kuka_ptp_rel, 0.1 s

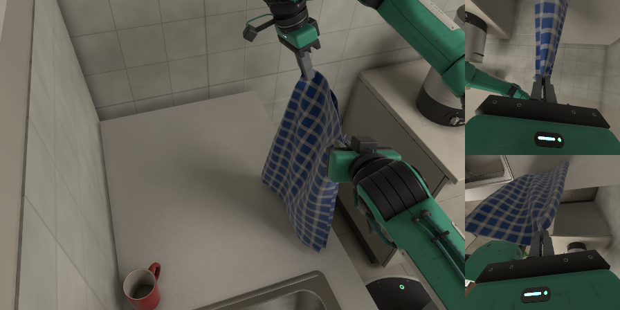R joints 139 69 -120 96 130 -115 30, 453 -438 461, -32 22 -92, 0 -97 -23, 4. L joints 97 13 -82 95 126 -43 146, 482 -219 450, -22 -84 -49, 96 -27 2, 5. Torso joints 792. Camera 835 175 973, -21 -63 -75, -95 31 1

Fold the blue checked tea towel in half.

R: PTP_REL {A1 3.07, A2 -0.52, A3 -3.47, A4 0.24, A5 1.29, A6 0.15, A7 -0.53}
R: GRIP(0.5)
L: PTP_REL {A1 0.37, A2 0.74, A3 -0.45, A4 1.73, A5 -0.82, A6 2.89, A7 2.24}
L: GRIP(4.1)
